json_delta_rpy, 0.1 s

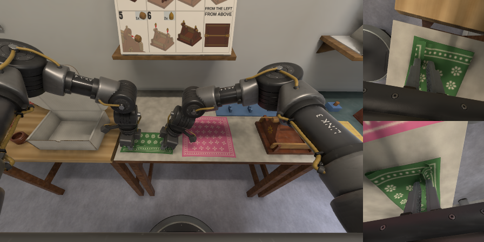R 469 83 17, -2 42 -91, -100 1 2, 10. L 469 231 15, -3 18 -98, 100 -1 -3, 13. Base. Head 0 50. Camera 126 0 598, 64 0 -77, 0 -100 0

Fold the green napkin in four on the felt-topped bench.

{"right": {"position": {"x": -1.3, "y": -0.9, "z": 0.6}, "rotation": {"roll": 0.1, "pitch": -0.1, "yaw": 0.0}, "grip": 0.17}, "left": {"position": {"x": -1.2, "y": -0.2, "z": 0.1}, "rotation": {"roll": 0.0, "pitch": -0.6, "yaw": 0.0}, "grip": 0.17}}
